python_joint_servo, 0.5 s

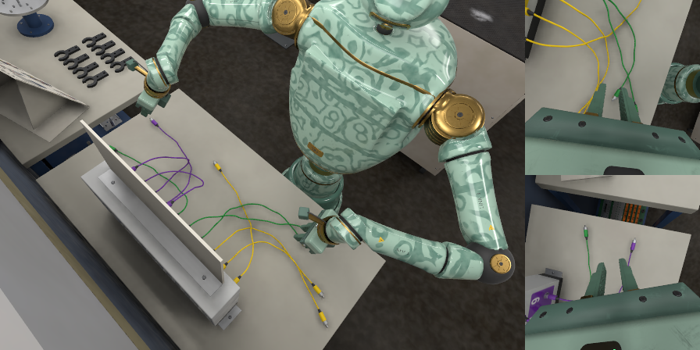R joints 41 69 -41 113 91 -122 139, 427 -462 179, 18 -39 -90, -90 -43 1, 25. L joints 63 55 -79 123 97 -75 3, 370 141 132, 5 -42 -91, -99 -12 0, 24. Torso joints 423. Base. Camera 715 209 982, -41 -28 -87, -69 72 9
right.servo_j([0.708, 1.200, -0.717, 1.964, 1.581, -2.132, 2.428])
right.gripper.move(0.025)
left.servo_j([1.100, 0.958, -1.377, 2.139, 1.687, -1.310, 0.044])
left.gripper.move(0.024)
torso.move(0.423)
base.move(0.000, 0.000, 0.000)

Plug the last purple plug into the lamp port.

right.servo_j([0.559, 1.214, -0.761, 1.771, 1.469, -1.968, 2.679])
